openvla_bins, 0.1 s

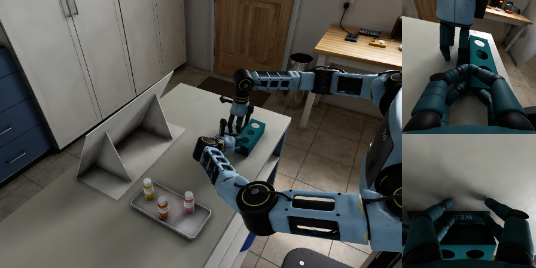R 157 -29 1173, 1 76 65, 51 -56 65, 54, tips 19 -35 131, 19 35 131, -19 35 132, -19 -35 132. L 129 24 1067, 53 -12 84, 84 19 -50, 0, tips 19 3 131, 19 -6 131, -19 -8 131, -19 4 129. Base. Camera 757, -1 -76 -65

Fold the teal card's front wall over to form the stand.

128 128 128 128 128 128 124 128 128 128 128 128 128 128 129 128 128 128 128 129 129 128 128 128 128 0 128 128 128 128 128 128 128 128 128 128 128 128 128 128 128
